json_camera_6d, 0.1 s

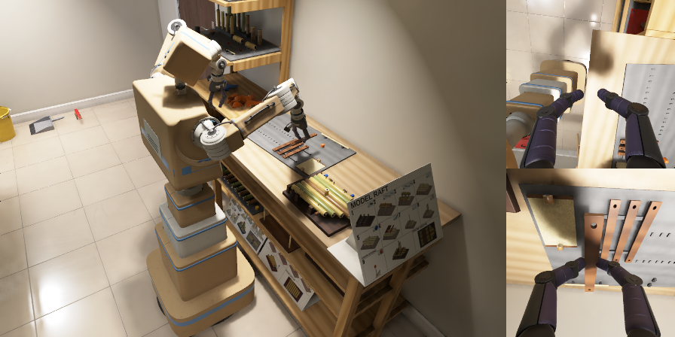R 236 -142 1664, 24 64 73, -62 -48 62, 13, tips 0 -14 145, 0 15 146. L -187 -324 1791, -7 77 63, 75 -37 54, 20, tips 0 19 146, 0 -18 146. Base. Camera 1010, 1 -80 -60
{"right": {"position": [0.236, -0.142, 1.664], "rotation": [-0.752, 0.596, -0.283, -0.616, -0.481, 0.624], "gripper": 0.013, "thumb": [0.000, -0.014, 0.145], "index": [0.000, 0.015, 0.146]}, "left": {"position": [-0.187, -0.324, 1.791], "rotation": [-0.655, -0.513, 0.555, 0.752, -0.371, 0.545], "gripper": 0.020, "thumb": [0.000, 0.019, 0.146], "index": [0.000, -0.018, 0.146]}, "base": [0.000, 0.000, 0.000]}

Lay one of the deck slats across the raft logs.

{"right": {"position": [0.236, -0.139, 1.659], "rotation": [-0.752, 0.595, -0.283, -0.615, -0.480, 0.625], "gripper": 0.000, "thumb": [0.000, 0.014, 0.129], "index": [0.000, -0.026, 0.119]}, "left": {"position": [-0.187, -0.324, 1.791], "rotation": [-0.655, -0.514, 0.554, 0.752, -0.371, 0.545], "gripper": 0.020, "thumb": [0.000, 0.019, 0.146], "index": [0.000, -0.018, 0.146]}, "base": [0.000, 0.000, 0.000]}
